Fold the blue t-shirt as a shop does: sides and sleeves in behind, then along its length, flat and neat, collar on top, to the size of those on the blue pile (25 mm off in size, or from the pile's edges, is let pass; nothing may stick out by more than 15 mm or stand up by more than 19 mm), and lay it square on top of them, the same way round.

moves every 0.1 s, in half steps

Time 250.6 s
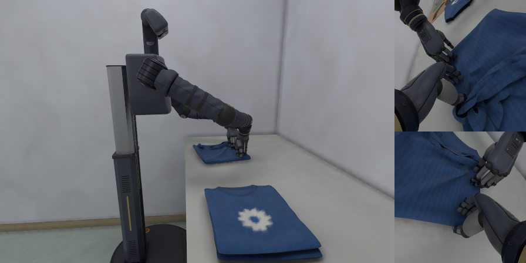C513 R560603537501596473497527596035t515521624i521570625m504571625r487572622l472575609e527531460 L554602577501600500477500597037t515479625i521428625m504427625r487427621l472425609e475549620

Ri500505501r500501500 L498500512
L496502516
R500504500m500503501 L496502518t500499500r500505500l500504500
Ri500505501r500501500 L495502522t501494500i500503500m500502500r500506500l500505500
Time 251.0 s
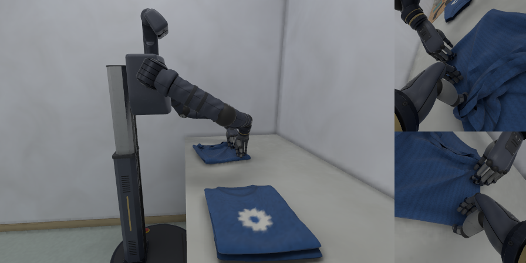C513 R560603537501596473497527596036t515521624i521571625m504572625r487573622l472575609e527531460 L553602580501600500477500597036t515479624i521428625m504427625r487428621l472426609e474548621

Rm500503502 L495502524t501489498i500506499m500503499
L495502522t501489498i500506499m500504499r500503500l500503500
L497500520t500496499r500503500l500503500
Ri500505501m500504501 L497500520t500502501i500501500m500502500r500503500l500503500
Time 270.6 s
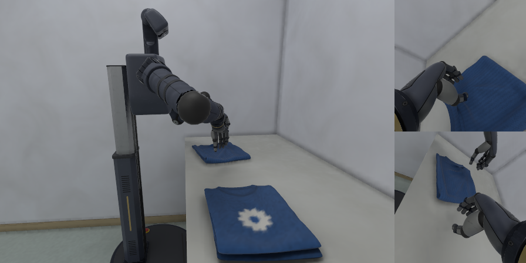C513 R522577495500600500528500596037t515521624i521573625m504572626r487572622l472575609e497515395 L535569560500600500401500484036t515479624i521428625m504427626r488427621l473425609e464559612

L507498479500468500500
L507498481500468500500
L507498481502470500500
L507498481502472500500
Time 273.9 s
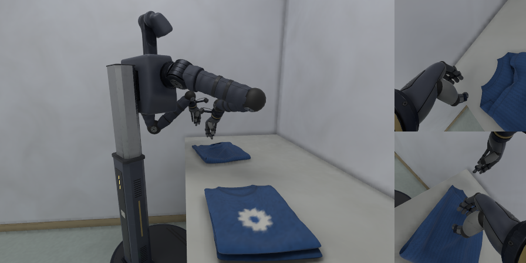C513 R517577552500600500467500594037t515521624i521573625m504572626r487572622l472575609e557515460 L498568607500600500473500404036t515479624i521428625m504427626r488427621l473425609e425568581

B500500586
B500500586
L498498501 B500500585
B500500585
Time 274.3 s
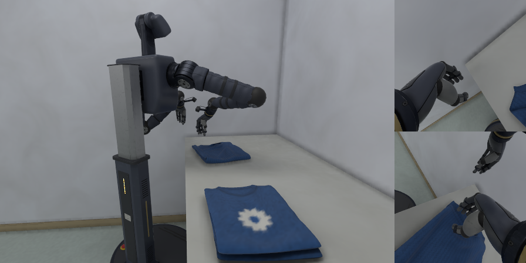C513 R503577575500600500442500581037t515521624i521573625m504572626r487572622l472575609e567515493 L469568622500600500501500400036t515479624i521428625m504427626r488427621l473425609e409568578

B500500584
B500500582
B500500579
B500500576
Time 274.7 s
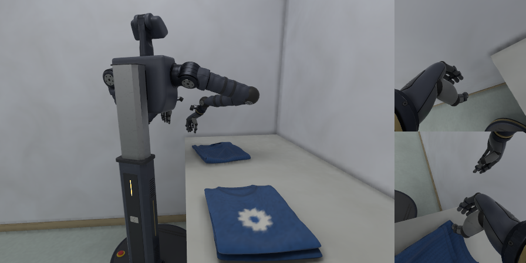C513 R487577591500600500423500564037t515521624i521573625m504572626r487572622l472575609e568515527 L442568628500600500526500403036t515479624i521428625m504427626r488427621l473425609e394568570

B500500573
B500500569
B500500565
L502500500 B500500561
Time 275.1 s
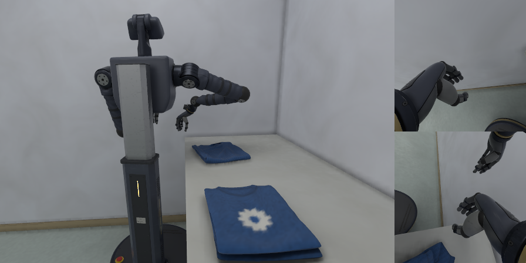C513 R470577600500600500412500547037t515521624i521573625m504572626r487572622l472575609e562515556 L418568628500600500545500411036t515479624i521428625m504427626r488427621l473425609e383568561

B500500556
B500500550
B500500544
B500500538
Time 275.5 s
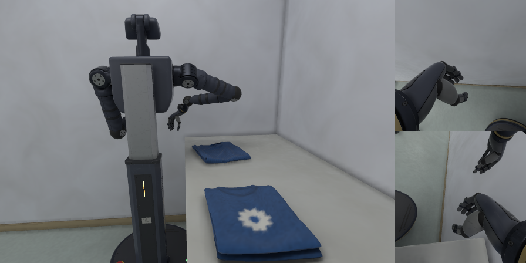C513 R458577605500600500406500534037t515521624i521573625m504572626r487572622l472575609e555515575 L403568625500600500557500418036t515479624i521428625m504427626r488427621l473425609e377568553

B500500532
B500500525
L502500500 B500500519
R502500498 B500500512
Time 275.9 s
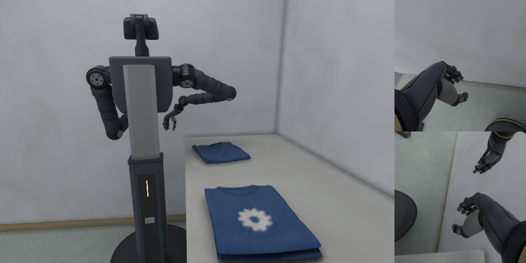C513 R449577607500600500403500525037t515521624i521573625m504572626r487572622l472575609e549515585 L392568622500600500565500424036t515479624i521428625m504427626r488427621l473425609e374568549

L502500500 B500500506
B495500501
B486500500
B474500499
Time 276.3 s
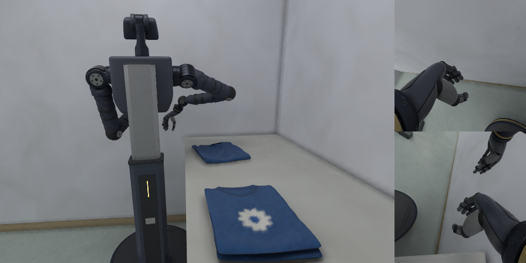C513 R448577605500600500403500524037t515521624i521573625m504572626r487572622l472575609e549515584 L392568620500600499566499425036t515479624i521428625m504427626r488427621l473425609e374568546

B462500499
R501496492 B452500500
B445500500
B440500500
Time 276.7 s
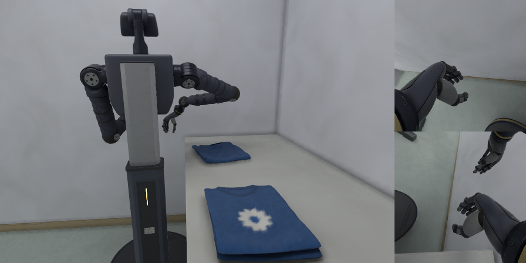C513 R452577585500600500403500524037t515521624i521573625m504572626r487572622l472575609e552515564 L395568600500600499566500425036t515479624i521428625m504427626r488427621l473425609e378568527

B436500500
B434500500
B435500500
B439500500
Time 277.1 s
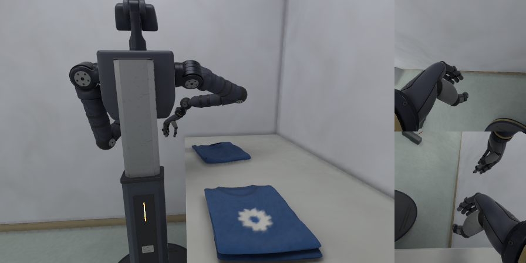C513 R456577558500600500403500524037t515521624i521573625m504572626r487572622l472575609e557515537 L400568572500600500566500425036t515479624i521428625m504427626r488427621l473425609e382568499

B446500500
B454500500
B463500500
B474500500
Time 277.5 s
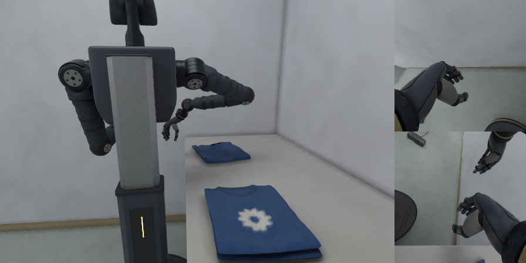C513 R460577537500600501403500524037t515521624i521573625m504572626r487572622l472575609e560515516 L403568551500600500566500425036t515479624i521428625m504427626r488427621l473425609e385568479

B486500500
B496500497
B500500490
B501500479
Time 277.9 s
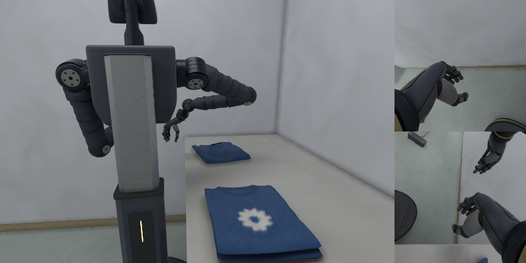C513 R461577534500600501403500524037t515521624i521573625m504572626r487572622l472575609e562515512 L404568548500600500565500424036t515479624i521428625m504427626r488427621l473425609e386568476

B500500467
B500500456
R504498496 L504498496 B500500447
L504500500500502500500 B500500439
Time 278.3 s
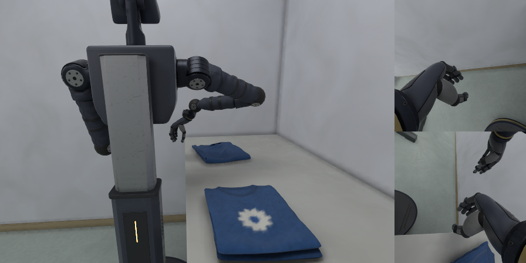C513 R473577531500600500407500537037t515521624i521573625m504572626r487572622l472575609e569515497 L418568552500600500555500417036t515479624i521428625m504427626r488427621l473425609e391568483

B500500432
B500500427
B500500423
B500500421
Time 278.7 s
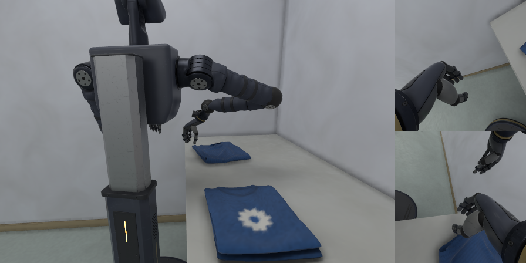C513 R491577523500600500417500556037t515521624i521573625m504572626r487572622l472575609e578515468 L443568556500600500535500406036t515479624i521428625m504427626r488427621l473425609e401568493

B500500421
B500500423
B500500425
B500500430
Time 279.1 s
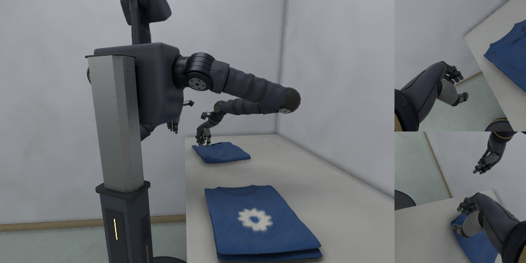C513 R508577509500600500432500574037t515521624i521573625m504572626r487572622l472575609e580515436 L469568553500600500512500401036t515479624i521428625m504427626r488427621l473425609e414568502

B500500436
B500500444
B500500453
B500500463
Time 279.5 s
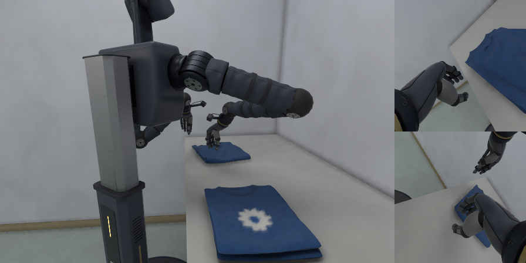C513 R519577497500600500446500584037t515521624i521573625m504572626r487572622l472575609e577515413 L488568547499600500495500400036t515479624i521428625m504427626r488427621l473425609e424568506

R498500501 B500500474
L497500502 B500500485
R497500502
hold
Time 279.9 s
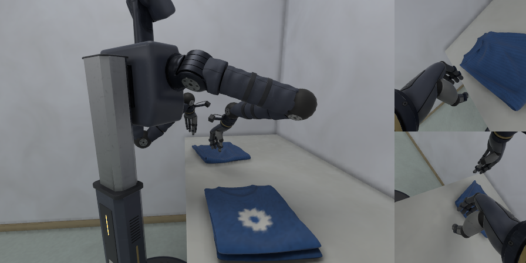C513 R522577493500600500451500587037t515521624i521573625m504572626r487572622l472575609e575515406 L493568544499600500490500401036t515479624i521428625m504427626r488427621l473425609e428568507

hold
hold
hold
R513504510500502500500 L505506494
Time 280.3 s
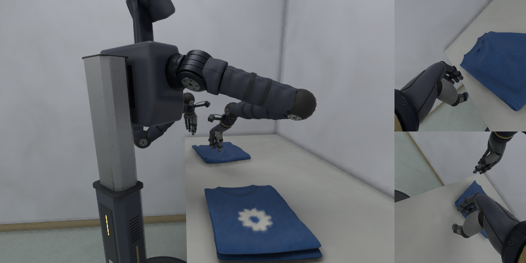C513 R521577493500600500450500587037t515521624i521573625m504572626r487572622l472575609e576515406 L493568544500600500490500401036t515479624i521428625m504427626r488427621l473425609e427568507

R524508522503504500500 L509512488
R533508531503506500500 L514516485503498500500e498500501
R538510531503506500500 L517518482e498500501
R543512538504506502500 L519520481e501500494
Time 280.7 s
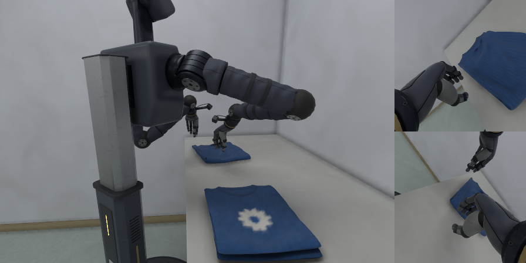C513 R527578498500600501453499588037t515521624i521573625m504572626r487572622l472575609e576516408 L495570542499600501491501400036t515479624i521428625m504427626r488427621l473425609e427568506

R545514541504508502500 L521522477502500499500e500500497
R551514545504508502500 L521524475503498498500e502500499
R555516547504510502500 L521526475e502500503
R556516548506510501500 L524526475503498500500e506498508
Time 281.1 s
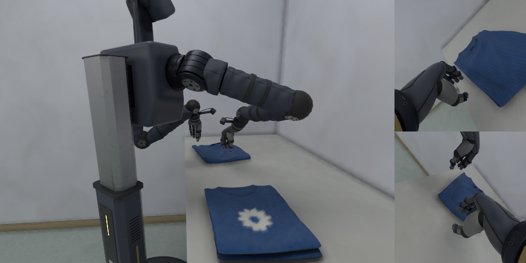C513 R539582509498600505459495591037t515521624i521573625m504572626r487572622l472575609e576517412 L500576536500600503492503400036t515479624i521428625m504427626r488427621l473425609e427568506

R559518549506510501500 L525526474503498500500e508496504
R560518550506510501500 L524528472503498500500e507496502
R557516550504510502500 L524528472502498499500e509496508
R554516549504510502500 L523526473502498499500e511496514
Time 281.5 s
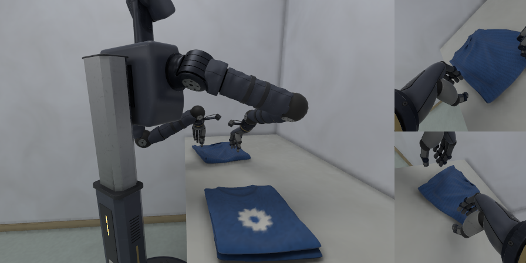C513 R550585518497600508465492593037t515521624i521573625m504572626r487572622l472575609e576519418 L505581531500600505493505400036t515479624i521428625m504427626r488427621l473425609e429567507

R553516548504508499500 L522526476502498499500e512494516
R551516545504508499500 L521524477503498500500e514492515
R548514541506508501500 L521522477e515492516
R544512539504508502500 L518522477502500499500e515492516
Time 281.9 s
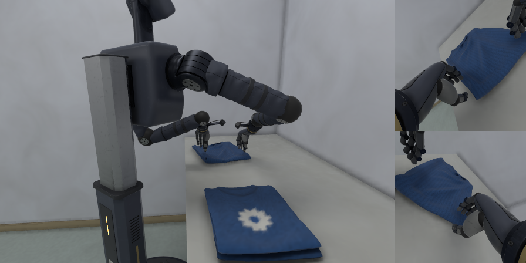C513 R562589530497599511472488595037t515521624i521573625m504572626r487572622l472575609e575522426 L510588525500600507495507400036t515479624i521428625m504427626r488427621l473425609e433566510

R541512535503508500500 L516518481e514490515
R534510529503506500500 L514516485502498499500e514492509
R526508525503504500500 L512512486e514494505
R515504514 L507508492e507498502
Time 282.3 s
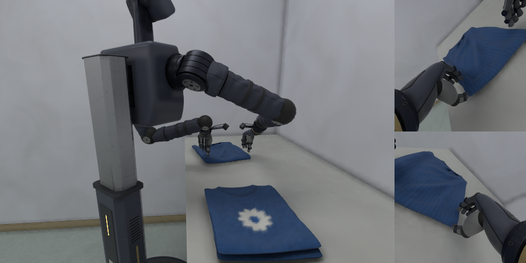C513 R570591536496599513476486596037t515521624i521573625m504572626r487572622l472575609e573524432 L513591522500600509496509400036t515479624i521428625m504427626r488427621l473425609e436564513

hold
R500500500 L500500500
hold
hold
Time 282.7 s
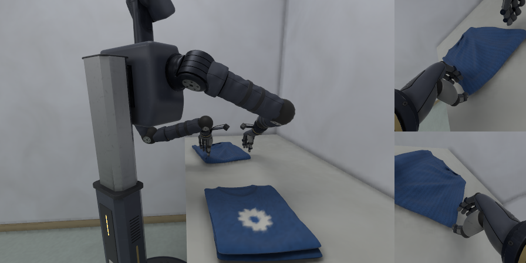C513 R571592537496599513477486596037t515521624i521573625m504572626r487572622l472575609e573525432 L513592521501600509496509400036t515479624i521428625m504427626r488427621l473425609e436564513

R500506500 L500506500e501498504
R500512500 L500512500503498500500e502496509
R499518498 L500518500e503496510
R499522498 L502522499503498500500e502496509
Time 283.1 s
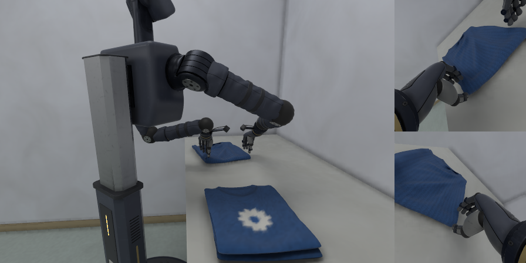C513 R571594537496599513477486596037t515521624i521573625m504572626r487572622l472575609e572526433 L514594521500600510497510401036t515479624i521428625m504427626r488427621l473425609e436563514

R497526500 L502524499503496500500e503496508
R498526501 L502526499502496499500e504496505
R500526500 L502526499502496499500e504498505
R499526498 L502526499503496500500e505498504
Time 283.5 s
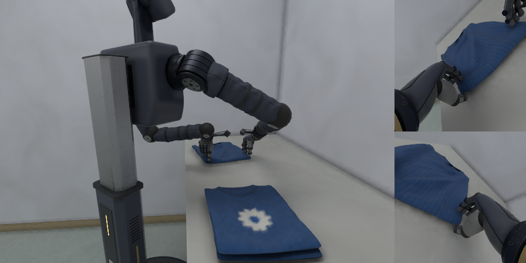C513 R571600537496599513477486596037t515521624i521573625m504572626r487572622l472575609e571528434 L514600521500599512500512401036t515479624i521428625m504427626r488427621l473425609e437563515

R499526498 L502524499503496500500e508496504
R500522500 L502524499e506496505
R500520500 L501520502502498499500e506496505
R497516500m500500499 L501516502502498499500e506496505
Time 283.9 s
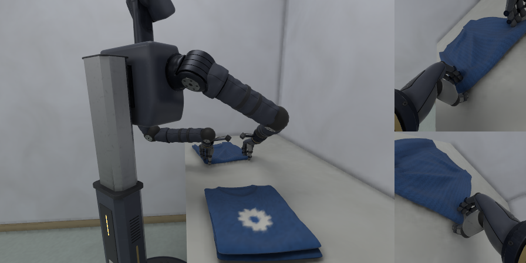C513 R570604537496599514477486596037t515521624i521572625m504572626r487572622l472575609e569531435 L514604521500599514502514401037t515479624i521428625m504427625r488427621l473425609e439562516

L500510500e505496504
R499506498 Li501500500
L500506500498500501500
Lm500501500
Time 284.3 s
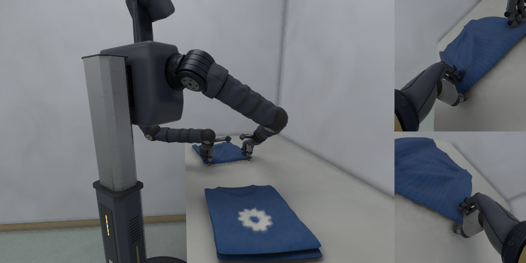C513 R570605537497599514477486596037t515521624i521572625m504572625r487572622l472575609e569531435 L514605521500599514503514401037t515479624i521428625m504427625r488427621l473425609e439561517

Ri500499500m501501501r500499500l500498500 Li500500501r500501500
R500506503t500504500i500495500m500496501r500495500l500494500 L501504502t500496500i500504500m500505500r500505500l500504500
R499504506r500495500 L501504504e502496509
R498504507t500504500i500495500m500496500r500495500l501494500 L500506507t500496500i500505500m500505500r500505500l500505500e501496512
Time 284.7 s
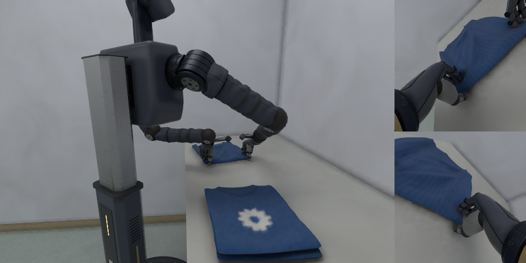C513 R570605537496599514477485596031t515523624i521569625m504569625r487568622l472570609e569532436 L514605522500599515503515401031t515476624i521430625m504430625r488431621l473428609e439561518

R499506506t500503500i500495500m500495500r500495500l501495500 L499506508t500496500i500504500m500505500r500505500l500505500e499498508
R499506506t500503500i500495500m500496500r500495500l500495500 L500504507i500504500m500505500r500505500l500505500
R498504504t500504500i500495500m500496500r500495500l500496500 L500506507t500496500i500504500m500504500r500505500l500505500
R499506506i500495500m500496500r500494500l500496500 L500506507t500496500i500504500m500505500r500505500l500505500
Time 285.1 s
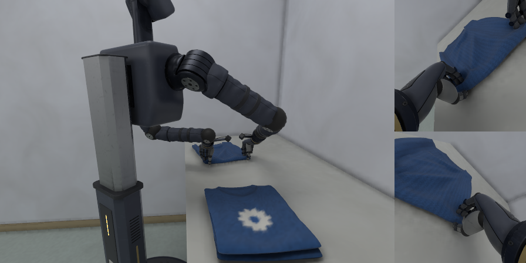C513 R570605539496599514477485596023t515526624i521564626m504564625r487562622l472564609e568532437 L514605523500599514503514401023t516473624i521435625m504435625r488437622l473434609e439560519

R498506507t500505500i500494500m500496501r500494500l500496500 L499506508t499495500i500504500r500505500l500505500
R498506507t500505500i500494500m500496501r500494500l500496500 L499506508t499495500i500504500m500504500r500505500l500505500
R498506507t500506500i500494500m500496501r500494500l500496500 L499506508t499495500i500504500m500504500r500505500l500505500
R499506506t500507499i500493499m500495500r500494500l500496500 L499506508t500495500i500504501m500504501r500505500l500505500
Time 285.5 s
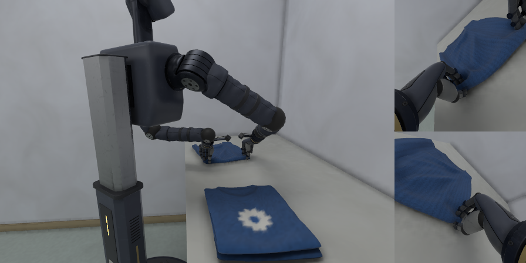C513 R569605540496599514477485596017t515527625i521559626m504559625r487556622l472560609e568532438 L514605524500599514503514401015t515470625i521440625m504440625r488443622l472440609e439560520

Rt500508499i500493499m500495500r500494500l500496500 Lt500493499i500504500m500504500r500505500l500505500
R500508500t501508499i500493499m500494500r500494500l500495500 Lt500496499i500505500m500505500r500505500l500506500
Rt501503499i500493499l500495500 Lt500497499i500506500m500505500r500505500l500506500
Ri500498499m500493499l500495500 Li500506500m500505500r500505500l500506500
